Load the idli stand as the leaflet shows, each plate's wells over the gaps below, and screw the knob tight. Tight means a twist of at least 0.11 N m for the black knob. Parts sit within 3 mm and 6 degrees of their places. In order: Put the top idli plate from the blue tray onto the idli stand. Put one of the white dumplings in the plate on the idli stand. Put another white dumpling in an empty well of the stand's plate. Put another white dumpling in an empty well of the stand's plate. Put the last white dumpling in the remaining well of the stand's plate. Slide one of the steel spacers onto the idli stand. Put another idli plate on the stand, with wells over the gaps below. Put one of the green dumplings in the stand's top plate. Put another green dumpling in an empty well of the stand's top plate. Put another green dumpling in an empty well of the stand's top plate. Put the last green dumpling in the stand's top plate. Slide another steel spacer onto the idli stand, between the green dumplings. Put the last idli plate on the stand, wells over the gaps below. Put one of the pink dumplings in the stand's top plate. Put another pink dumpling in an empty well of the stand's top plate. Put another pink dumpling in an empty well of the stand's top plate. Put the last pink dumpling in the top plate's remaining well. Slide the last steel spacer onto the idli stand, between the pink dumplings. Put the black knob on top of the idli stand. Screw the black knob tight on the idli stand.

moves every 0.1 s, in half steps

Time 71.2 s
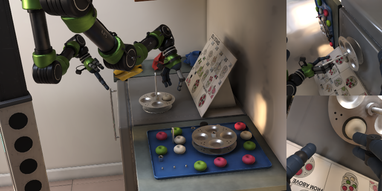C525 R520684663500600500434500575053t500464646i512534647m488534647e467625602 L437682691558535426509587548126t500575645i512426647m488426647e386650639

R532470379498494499500
R519478370m500501500
R509490363500496500500
R501496358500496500500
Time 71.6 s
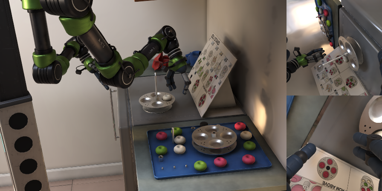C525 R524680644500600500432500574054t500464646i512535647m488535646e465635587 L437682691558535426509587548126t500575645i512426647m488426647e386650639

R496500358500496500500
R493502359498494499500
R493502359
R495500360498496499500t500499500i500501500
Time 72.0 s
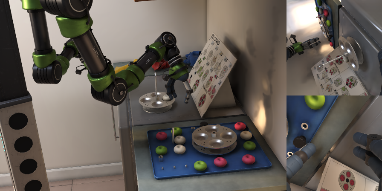C525 R523681622500600500430500572054t500464646i512535647m488535646e458644571 L437682691558535426509587548126t500575645i512426647m488426647e386650639

R498500359498496499500
R497500361500496500500
R497500361500496500500
R495500364500496500500
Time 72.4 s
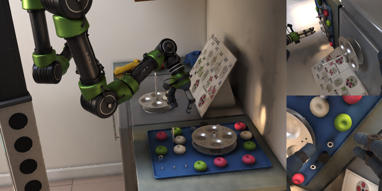C525 R523681600500600501429500570055t500463646i512535647m488535646e450648558 L437682691558535426509587548126t500575645i512426647m488426647e386650639

R492504365498496499500
R493508368498496499500
R490520380498496499500
R490530396498496499500m500501500
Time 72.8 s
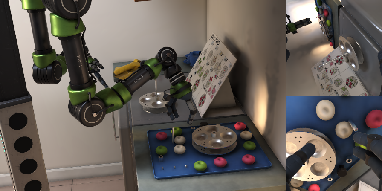C525 R522683580500600501427500569055t500463646i512535647m488535646e440650548 L437682691558535426509587548126t500575645i512426647m488426647e386650639

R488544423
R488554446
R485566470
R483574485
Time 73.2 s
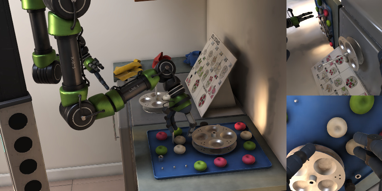C525 R521691572500600500427500568055t500463646i512535647m488536646e433650543 L437682691558535426509587548126t500575645i512426647m488426647e386650639

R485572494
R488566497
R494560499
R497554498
